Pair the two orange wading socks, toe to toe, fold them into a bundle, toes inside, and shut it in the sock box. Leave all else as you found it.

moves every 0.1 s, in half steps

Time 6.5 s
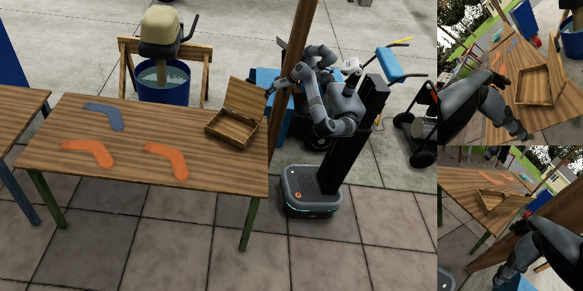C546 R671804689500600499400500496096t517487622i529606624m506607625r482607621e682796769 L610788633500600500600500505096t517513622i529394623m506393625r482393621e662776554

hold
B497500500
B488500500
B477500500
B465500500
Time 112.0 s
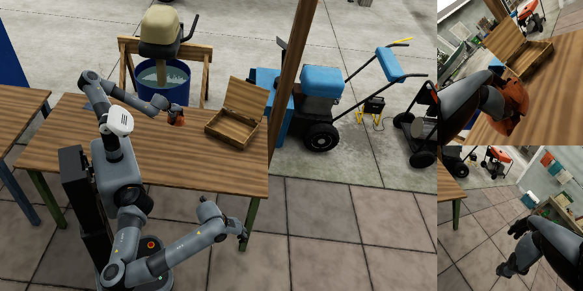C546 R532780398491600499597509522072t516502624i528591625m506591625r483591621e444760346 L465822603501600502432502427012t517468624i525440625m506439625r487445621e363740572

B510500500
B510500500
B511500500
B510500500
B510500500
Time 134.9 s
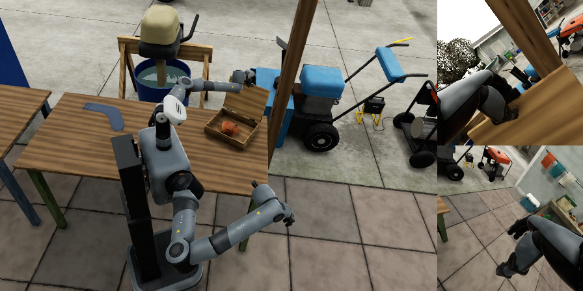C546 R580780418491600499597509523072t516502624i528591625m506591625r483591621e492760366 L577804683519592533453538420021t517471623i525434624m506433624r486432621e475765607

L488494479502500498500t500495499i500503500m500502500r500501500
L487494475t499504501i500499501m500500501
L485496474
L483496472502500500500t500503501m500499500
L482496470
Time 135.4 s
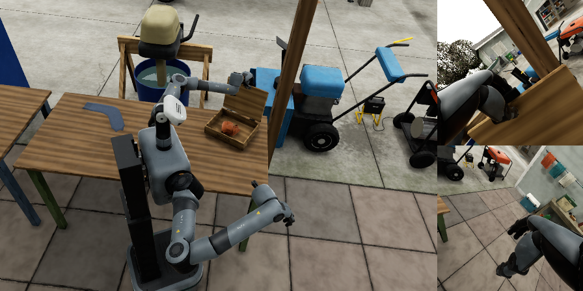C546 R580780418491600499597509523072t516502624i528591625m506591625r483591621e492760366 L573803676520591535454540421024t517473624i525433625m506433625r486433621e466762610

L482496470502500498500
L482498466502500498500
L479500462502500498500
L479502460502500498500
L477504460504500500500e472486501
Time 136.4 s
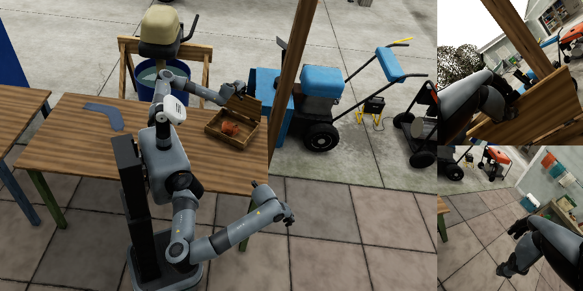C546 R580780418491600499597509523072t516502624i528591625m506591625r483591621e492759366 L561805655524588540456547423024t517474624i525433625m506433625r486433621e449758611

L479512458506500497500
L479516460506500497500
L479518462506500497500
L478520464506500497500
L478522466506500497500
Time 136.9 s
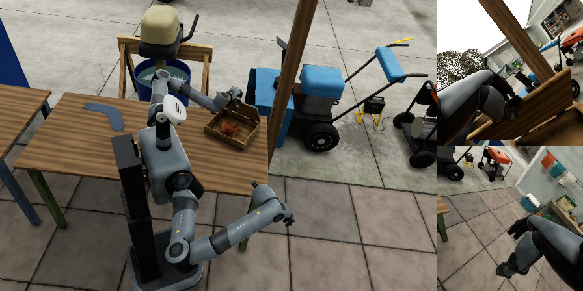C546 R580780418491600499597509523072t516502624i528591625m506591625r483591621e492759366 L555809645526585546457553426025t517474624i525433625m506433625r486433621e444757610

L480522470506500497500t500499500
L485520474504500498500
L490514483502500498500
hold
Lt500498499
hold
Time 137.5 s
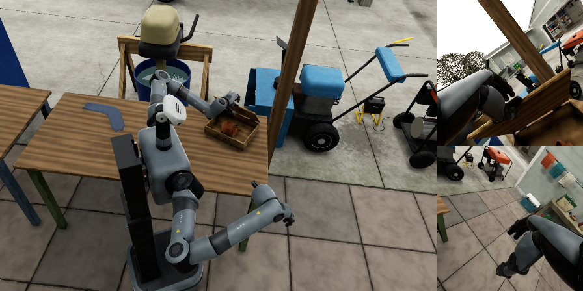C546 R580780418491600499597509523072t516502624i528591625m506591625r483591621e492759366 L552813640528583548459556428025t517474624i525433625m506433625r486433621e442758610

L500500500
L495510493502500500500
L490520483504500500500
L485526478504500500500
L485526476506500497500
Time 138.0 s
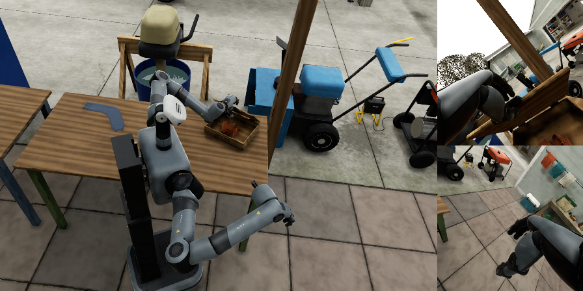C546 R580780418491600499597509523072t516502624i528591625m506591625r483591621e492759366 L549817636529582550459558429024t517474623i525433625m506433625r486433621e442760610

L485528474506500497500
L485530474506500497500t500499500
L483534474505500495500e506510501
L483534476505500495500
L485532478506500497500
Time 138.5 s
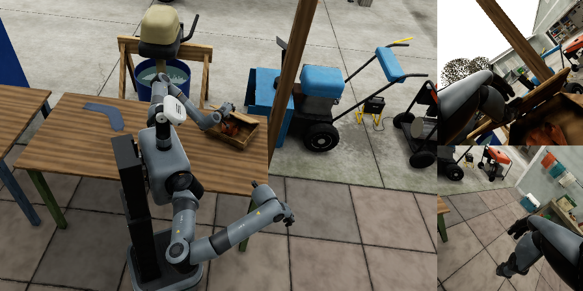C546 R580780418491600499597509523072t516502624i528591625m506591625r483591621e492760366 L545826629532577555461563433025t517474623i525433625m506433625r486433621e443763611

L485534478506500497500
L487534477508500497500t500498500
L488536479507500495500
L490536481505500495500
L490534485506500497500
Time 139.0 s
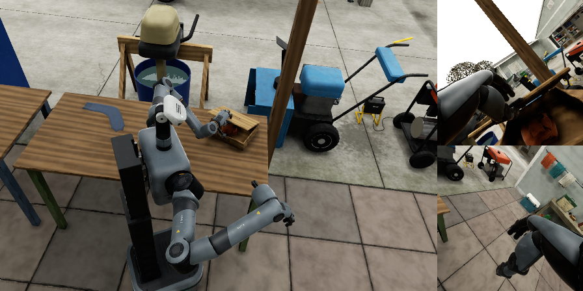C546 R580780418491600499597509523072t516502624i528591625m506591625r483591621e492760366 L542835624535573560464569437024t517474624i525433625m506433625r486433621e446770611

L492534485506500497500
L492536485506500497500t500499500
L492536487506500497500
L495534491505500495500
L495532491506500497500e518522498
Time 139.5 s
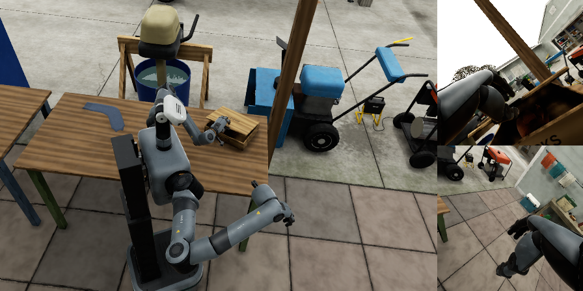C546 R580780418491600499597509523072t516502624i528591625m506591625r483591621e492760366 L540845621537568563466573441024t517474624i525433625m506433625r486433621e449778611

L495530491506500497500
L497524492
L497522494504500498500
L497520494
L498518496502500498500
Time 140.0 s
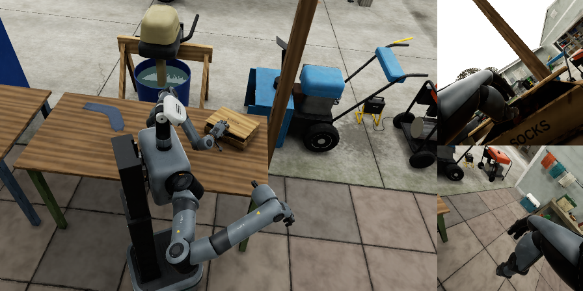C546 R580780418491600499597509523072t516502624i528591625m506591625r483591621e492760366 L539851619538565566467576444024t517474624i525433625m506433625r486433621e453784610

L498516498502500498500
L498514498502500500500
L500508498502500500500
hold
hold
Lt501499500
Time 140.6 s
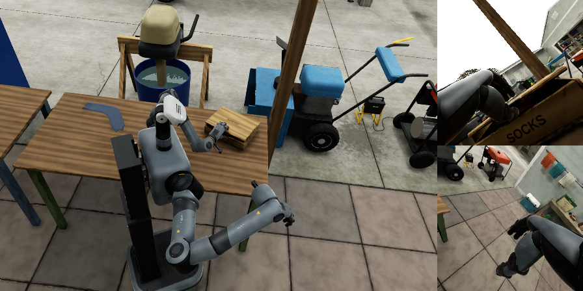C546 R580780418491600499597509523072t516502624i528591625m506591625r483591621e492760366 L539854619539563567468578445024t517474624i525433625m506433625r486433621e454787609

L500504500
L498510500
L498512498
L500510498
L500510500
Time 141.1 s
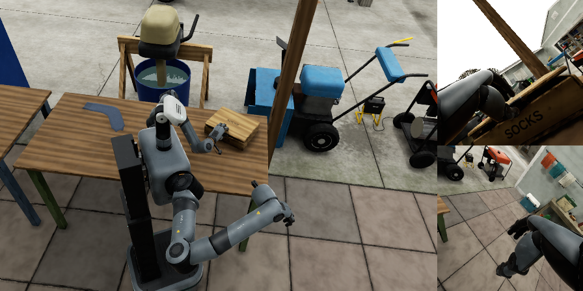C546 R580780418491600499597509523072t516502624i528591625m506591625r483591621e492760366 L539857618539563567468578445025t517474624i525433625m506433625r486433621e454788609

L500510500
L500510500
L498510500t500498499
L498510500
L500508500
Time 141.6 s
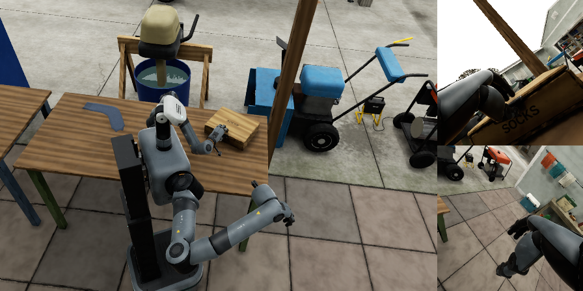C546 R580780418491600499597509523072t516502624i528591625m506591625r483591621e492760366 L539860619539563567468577445024t517473623i525433625m506433625r486433621e455790608

L500506498t499499500
L500506498
L500506498t499500500
L500506498t500501500
L500506500
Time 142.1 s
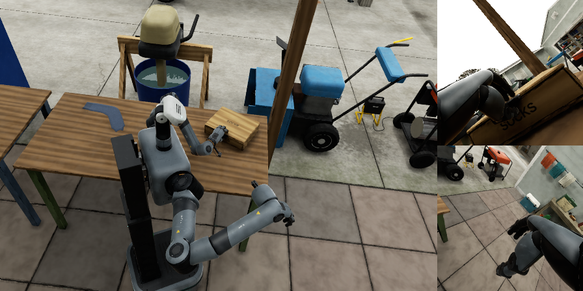C546 R580780418491600499597509523072t516502624i528591625m506591625r483591621e492760366 L539861618539563567468578445024t516473623i525433625m506432625r486433621e455792608

hold
L498506500
L498508500
Li500501499
L500500502
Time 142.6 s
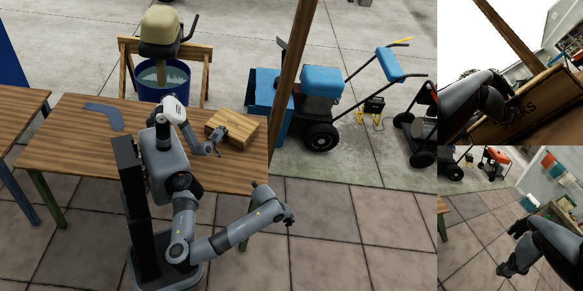C546 R579780418491600499597509523072t516502624i528591625m506591625r483591621e492760366 L539861618539563567468578446026t517473623i525432625m506431625r486433621e455792608

Lm500503499
hold
Li500501500
hold
Lm500503499
Rt500497500i500503500m500503500r500503500 Lt500505500i500496500m500498499r500495500
Lt500506500i501494500m500496499r499494500
Rt500497500i500503500m500503500r500503500 L498500500t500504500i500495500m500497500r500496500
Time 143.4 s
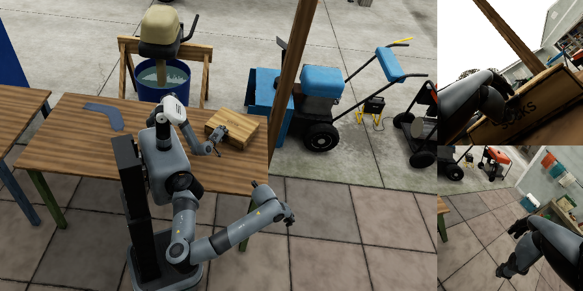C546 R580780418491600499597509523078t516499624i528594625m506594625r483594621e492760366 L539862618539563567468577445033t517478623i526428624m506429624r485428621e455792608

Rt501497500i500503500m500503500r500503500 L497498492t500506500i501493500m500493501r499494500
Rt501497500i500503500m500504500r500504500 L492496487t500503500i500497500m500496501r500497500
Rt500496500i500504500m500504500r500504500 L490498483t500507500i500495500m500493500r499494500
Rt500497500m500503500 L488498483t500503500i500499500m500497500r500498500
Rt500496500i500504500m500504500r500504500 L490500483t500506500i500495500m500494500r499494500
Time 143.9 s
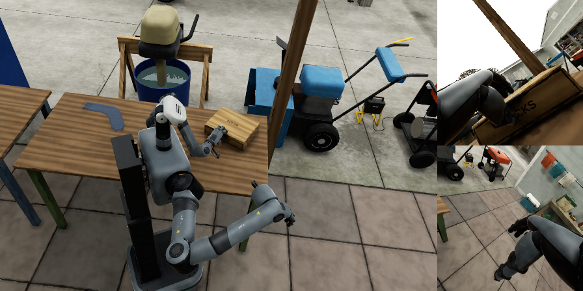C546 R580780418491600499597509523088t517494624i528599625m506599625r483599621e492760366 L536861614539563567468577445045t516484623i526423624m506422624r485422621e454792608

L490500483t500502500i500498500m500498500r500497500
Rt500496499i500504499m500505500r500505500 L490500483t500505500i501494500m500495500r500495500
Ri500502500m500503500r500503500 L492498483t500502500i500498500m500498500r500498500
Rt500495499i500504499m500505500r500505500 L492496485496500502500t500505500i500495500m500495500r500496500
L495492489491500505500t500502500i500498500m500498500r500498500
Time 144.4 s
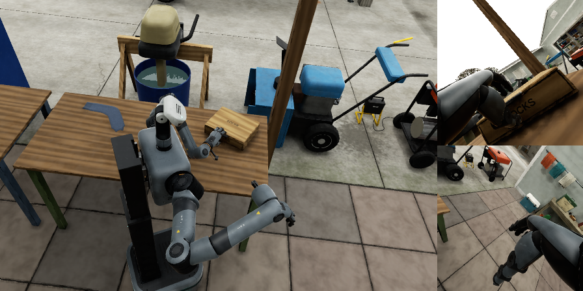C546 R580780418491600499597509523096t517488622i529605624m506606625r482606621e492760366 L534860610538565565467576444057t516490623i527416625m506416625r484416621e453793608

L495486491489500507500t500505500i500495500m500495500r500495500
L495482489489500507500t500502500i500498500m500498500r500498500
L493480489487500508500t500506500i501494500m500494500r499494500
L492478487485500508500t501502500i500498500m500498500r500498500
L492474487485500508500t501507500i501494500m500494500r499493500
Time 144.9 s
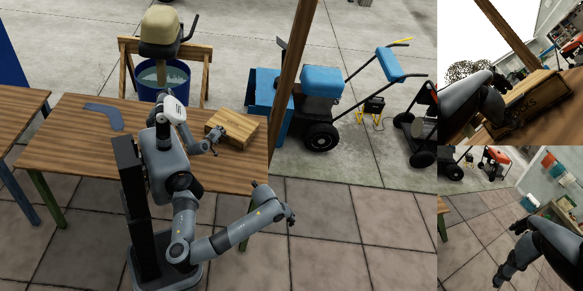C546 R580780418491600499597509523096t517487622i529606624m506607625r482607621e492760366 L532856606533576556462565435067t517495623i527411625m506411625r484411621e450787610

L493468489485500510500t500503500i500498500m500498500r500498500
L495466489483500510500t500507500i501493500m500493500r499493500e487458506
L495464491483498510500t500502500i500498500m500498500r500498500e487456506
L495460491485498510500t500507500i501494500m500493500r499494500e482456504
L495456491485500510500t500503500i500498500m500498500r500498500
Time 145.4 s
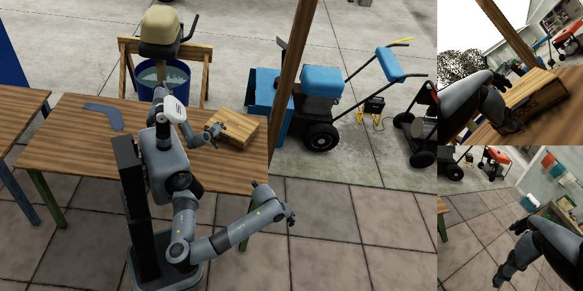C546 R580780418491600499597509523096t517487622i529606624m506607625r482607621e492760366 L530846603525586544457551425084t517503624i528403625m506403625r483403621e445775611

L495456493485500508500t500507500i501493500m500493500r499493500
L493456495485500508500t500503500i500497500m500497500r500497500
L496458496487500508500t500506499i501495499m500493500r499493500
L499462494489500507500t500502500i500498500m500497500r500497499
L503474490493502505500t500505499i501495499m500495500r500495499e477504497
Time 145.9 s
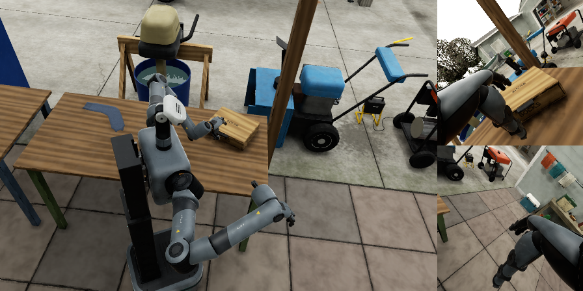C546 R580780418491600499597509523096t517487622i529606624m506607625r482607621e492760366 L529835600519593533453538420096t516510623i529396624m506396625r482396621e439764610

L501482494494502503500e467540496
Re500500500 L498486498496500502500e465552494
L496486500496498502500e469558492
L498488502m500499500e473554491
L499488506e483526494
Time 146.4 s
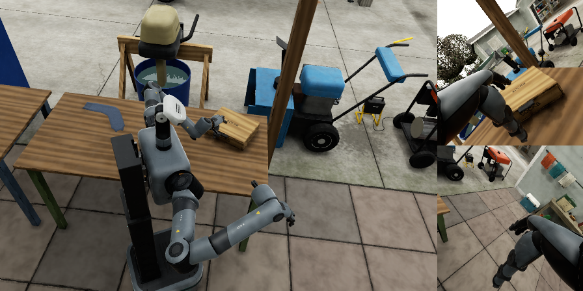C546 R579780418491600499597509523096t517487622i529606624m506607625r482607621e492760366 L528832600516594529452533419096t516513622i529394623m506393625r482394621e430776609

Le494512497
hold
L500500500
hold
hold
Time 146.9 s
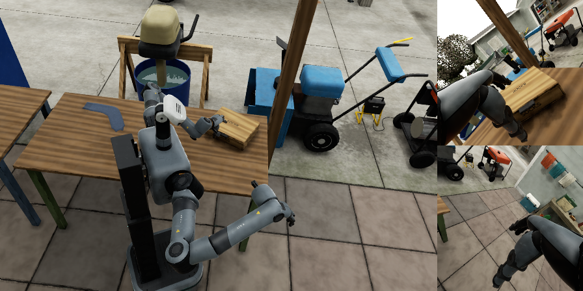C546 R579780418491600499597509523096t517487622i529606624m506607625r482607621e492759366 L528831600517594529453534419096t516513622i529394623m506393625r482394621e429778608

hold
hold
hold
hold
hold
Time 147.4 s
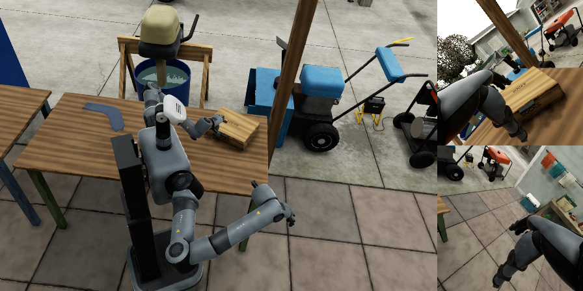C546 R580780418491600499597509523096t517487622i529606624m506607625r482607621e492759366 L528831600517594529453534419096t516513622i529394623m506393625r482394621e429778608

done
